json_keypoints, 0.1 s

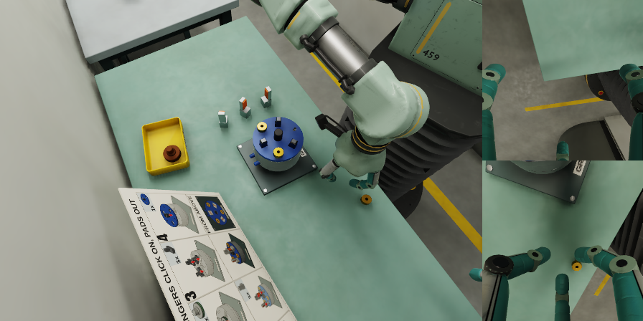R 427 -23 110, 0 -1 -100, -85 52 -1, 35, tips 0 -26 147, 22 13 146, -22 12 147. L 487 305 217, 0 0 -100, 0 -100 0, 142, tips 0 82 147, 71 -41 147, -71 -41 147. Base. Camera 731 3 689, -28 -34 -90, -68 73 -6
{"right": {"points": [426.6, -22.2, 230.1, 450.4, -37.3, 110.3, 403.5, -8.6, 110.0], "thumb": [0.0, -25.5, 146.6], "index": [21.9, 12.7, 146.5], "middle": [-22.4, 12.3, 146.6]}, "left": {"points": [486.8, 304.5, 337.1, 486.7, 223.5, 217.1, 486.6, 385.6, 217.2], "thumb": [0.0, 82.0, 146.6], "index": [71.1, -41.0, 146.5], "middle": [-71.1, -41.0, 146.5]}, "base": [0.0, 0.0, 0.000]}

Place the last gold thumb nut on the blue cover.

{"right": {"points": [410.3, 18.7, 203.9, 437.3, 17.8, 83.8, 382.4, 18.8, 84.0], "thumb": [0.0, -25.6, 146.2], "index": [22.7, 13.6, 146.8], "middle": [-22.3, 12.3, 146.6]}, "left": {"points": [486.9, 304.5, 337.1, 486.7, 223.6, 217.0, 486.6, 385.7, 217.1]}, "base": [0.1, 0.1, 0.000]}
